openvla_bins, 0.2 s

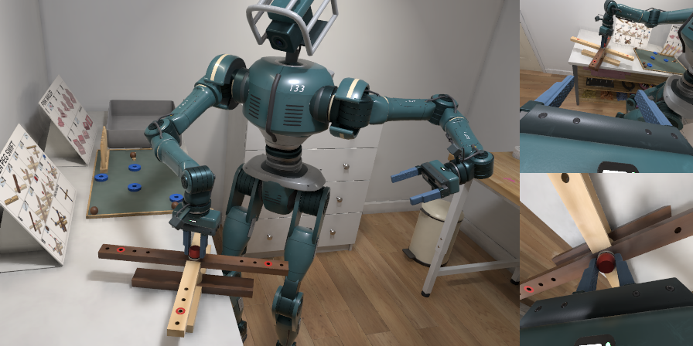R -167 201 1088, -10 89 44, -97 -18 15, 30. L 385 42 1118, -95 31 2, -12 -45 88, 110. Base. Camera 796, 10 -89 -44

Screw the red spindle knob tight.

128 128 128 120 203 166 0 128 128 128 128 128 128 255 128 128 128
